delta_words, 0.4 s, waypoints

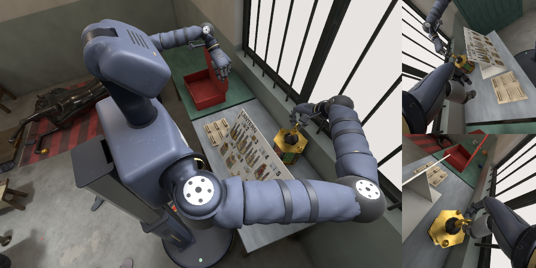R 321 677 517, 0 100 -1, -33 1 95, 21, tips 16 30 124, 24 62 125, 6 72 125, -10 40 66, -22 39 59. L 16 605 789, 4 100 -6, -52 7 85, 7, tips 16 -31 125, 15 -62 126, 6 -44 75, -10 -40 66, -22 -39 60. Base. Camera 1733, -11 79 60, 99 14 0

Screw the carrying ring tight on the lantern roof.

R left 2 away 1 ccw 16 close 8t499505500i500493500m500500500r500500500l500500500 L right 0 tipaway 0t500501500i500500500m501500499r500500500l501500499 B500500500
